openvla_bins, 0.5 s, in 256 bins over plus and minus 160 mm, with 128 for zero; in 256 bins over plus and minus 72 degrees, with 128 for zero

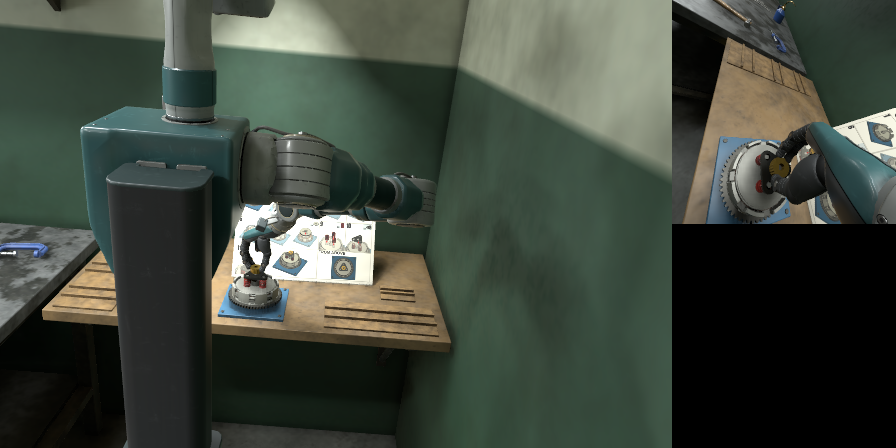R -210 110 1382, -7 92 38, -84 -26 47, 23, tips 15 28 124, 24 66 125, 6 67 125, -10 43 56, -22 42 51. Base. Camera 757, 9 -92 -38

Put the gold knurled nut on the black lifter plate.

127 127 127 121 206 160 22 128 128 128 128 128 128 128 128 128 128 128 128 128 128 128 128 128 128
